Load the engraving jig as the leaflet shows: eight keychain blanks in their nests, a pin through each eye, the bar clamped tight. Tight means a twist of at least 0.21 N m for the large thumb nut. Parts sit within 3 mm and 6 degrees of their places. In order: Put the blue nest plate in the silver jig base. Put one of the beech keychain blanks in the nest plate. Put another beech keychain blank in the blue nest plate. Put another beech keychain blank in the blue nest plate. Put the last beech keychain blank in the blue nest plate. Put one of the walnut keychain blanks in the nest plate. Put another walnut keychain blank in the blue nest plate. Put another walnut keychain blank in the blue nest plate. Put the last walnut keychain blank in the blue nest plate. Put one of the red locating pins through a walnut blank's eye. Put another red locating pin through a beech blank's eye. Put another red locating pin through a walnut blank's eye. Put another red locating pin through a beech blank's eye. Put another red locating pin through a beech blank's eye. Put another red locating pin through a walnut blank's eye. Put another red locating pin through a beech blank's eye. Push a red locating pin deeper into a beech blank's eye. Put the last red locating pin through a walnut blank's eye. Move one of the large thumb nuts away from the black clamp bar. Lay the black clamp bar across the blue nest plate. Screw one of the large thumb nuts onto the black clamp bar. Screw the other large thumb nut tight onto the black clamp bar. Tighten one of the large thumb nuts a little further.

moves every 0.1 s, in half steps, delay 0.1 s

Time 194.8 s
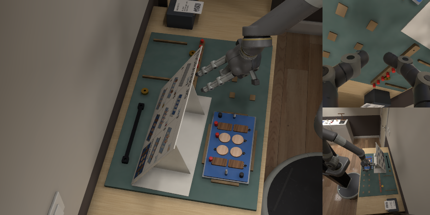C552 R546838552480595524407489465022t500476676i530625657m500522678r470625657e625705522

R452522612497506499500
R441526602496504500500
R429532584493498500500
R421538558493490500500
R418544534493484500500
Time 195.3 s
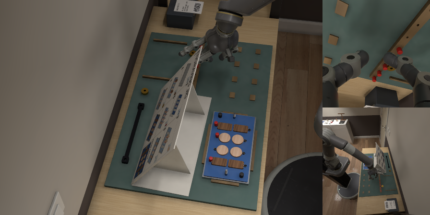C552 R533844579483597520405490471022t500476676i530625657m500522678r470625657e606714539

R431548514493486500500
R457548506496490500500
R479540501
R493528497
R498516497
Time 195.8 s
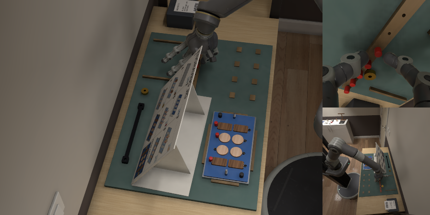C552 R516858586484598512408489462022t500476676i530625657m500522678r470625657e592726550

hold
hold
hold
R500498500t500505500m500494500
R502498499
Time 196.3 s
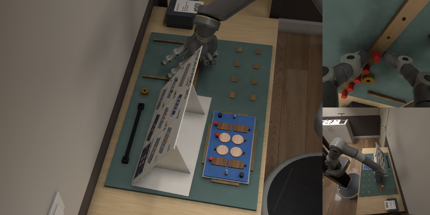C552 R516860586483598512408489462022t500476676i530625657m500521678r470625657e591726550

Rt500505500m500494500
Rt500505500m500494500
Rt500505500m500494500
R500498500t500501500m500497499
R500496500t500503498i500498502m500493496r500497502
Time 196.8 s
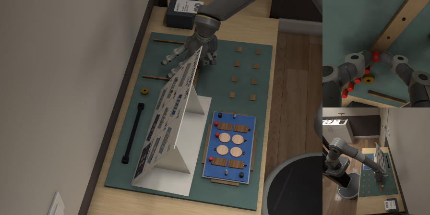C552 R516860586483598512408489462009t500482676i530625657m500515680r470625657e591726550

R500494500t500506497i500494505m500488494r500493506
R500488500t500508496i500493506m500488494r500493506
R499482498t500508497i500492506m500488495r500492506
R499478498i500492506r500492506
R500474500i500492506r500492506
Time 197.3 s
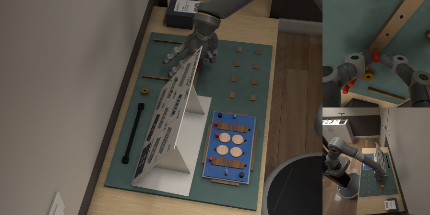C552 R516856586483598512408489462008t500483675i530616664m500514678r470616664e592725549

R503478498i500492505r500492505
R510480494500498500500i500492505r500492505
R531478478500494500500i500492505r500492505
R557476463500488500500i500492505r500492505
R576480441500482500500r500493504
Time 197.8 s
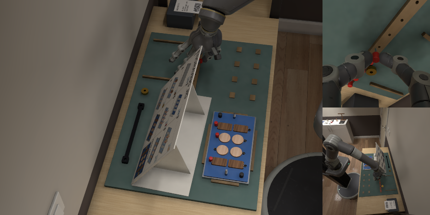C552 R521850582482598512410489459008t500483675i530604672m500514678r470604672e598720547

R583486421499476498500
R572488404499466498500
R558486392499458498500
R545488387499454498500
R536492386499456498500
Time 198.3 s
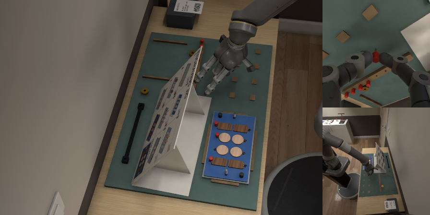C552 R540846557479598506427489433008t500483675i530600675m500514678r470598675e616709535

R514498386499464498500r500498500
R494504384497472499500
R475510384497478499500r500498501
R465512383499484498500
R460512382499486498500
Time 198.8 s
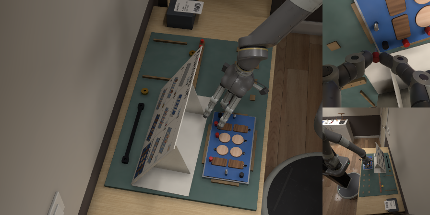C552 R540846526479598500449489414008t500483675i530600675m500514678r470596676e619707526

R462514382497486499500
R466514387498486501500
R469512397498486501500
R476508423498490501500
R484504456498494501500
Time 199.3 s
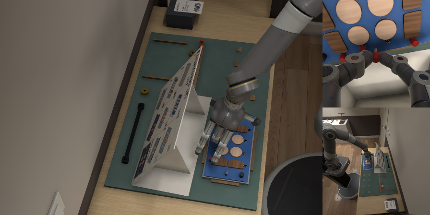C552 R530850495480598497461489409008t500483675i530600675m500514678r470595676e605711520

R493500481
hold
hold
hold
R500510500502500499500
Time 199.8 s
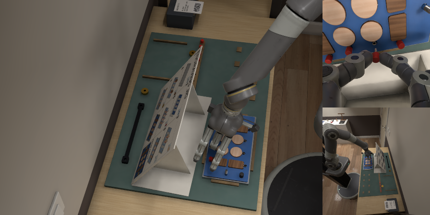C552 R528850491479598496462489408008t500483675i530600675m500514678r470595676e602713519

R498520501504500500500
R498520501
R501512502
R503506501
hold
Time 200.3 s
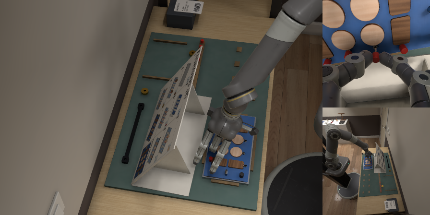C552 R528854492480598498462491408008t500483675i530600675m500514678r470595676e599714518

hold
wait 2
R498500501502500499500t500507498m500490496r500499500
R498502501t500506498
R498506501m500490497
R500506500m500491497
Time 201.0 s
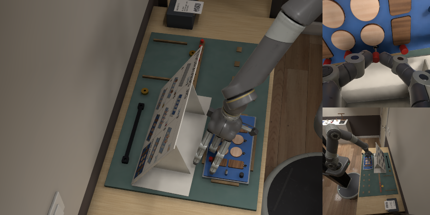C552 R528855491480598499462491408008t500483676i530600675m500514678r470594677e598714517

R500508500
R500510500
R501510502
R501510502
R500510500
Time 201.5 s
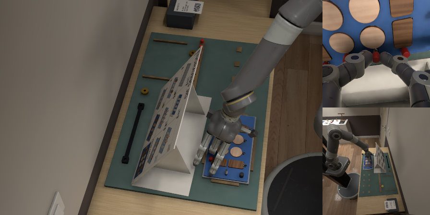C552 R528857492480598499462491408008t500483676i530600675m500514678r470594676e597715517

R500508500e493506507
R500504500e495504508
Re498500501
hold
hold
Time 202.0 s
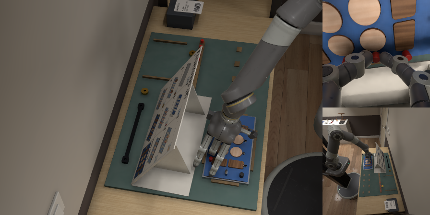C552 R528859492480598499462491408008t500483675i530600675m500514678r470594676e595716518

hold
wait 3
Rt500504499m500493498
Rt500501500m500498500
Rt500499500m500501500
Rt500497500m500502500
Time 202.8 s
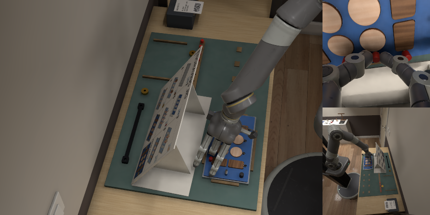C552 R528859492480598499462491408009t500483676i530600675m500515679r470594676e595716517

Rt500496500m500503499
Rt500495500i500502499m500505499r500502499
Rt500493500i500513492m500505499r500515492
Rt500493500i500518488r500520489
Ri500517488r500520488
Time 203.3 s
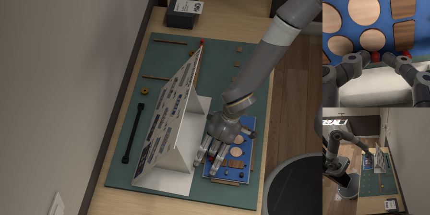C552 R528859492480598499462491408019t500478675i530603673m500520678r470598675e595716517

Rt500496500i500512491r500515489
Ri500508493r500510492
R500496500t500498501i500505496r500507494
R500492500t500499501i500502498
R500484500t500503500i500505496
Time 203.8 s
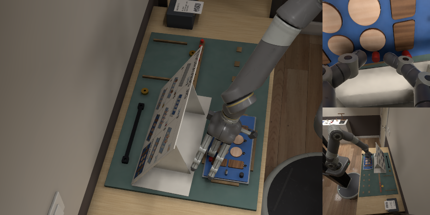C552 R528858492480598499462491408026t500473676i530621660m500522678r470623659e595716518

R500478500t500504500r500501499
R499476503i500502498
R502476515
R511476548
R518480583
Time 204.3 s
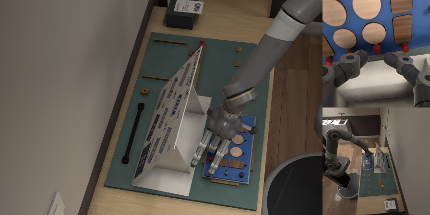C552 R528853493480598499462491408023t500476676i530625657m500522678r470624657e600714519

R526486611497500499500
R532494624
R533498625
R530500625500500500500
R527500624
